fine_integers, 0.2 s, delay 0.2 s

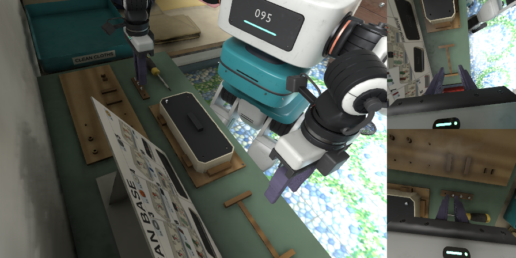R 338 -274 50, 0 1 -100, -33 -94 -1, 16. L 443 281 155, 0 0 -100, -94 33 0, 45. Base. Camera 765 289 583, -54 -40 -74, -67 74 9
33824,-27424,4954,-30879,5261,14,1610,44273,28108,15495,-18184,25600,-6,4535,0,0,0

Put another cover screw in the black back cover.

33818,-27616,2722,-30920,5284,-17,1610,44295,28128,15471,-18180,25598,7,4535,4,0,0
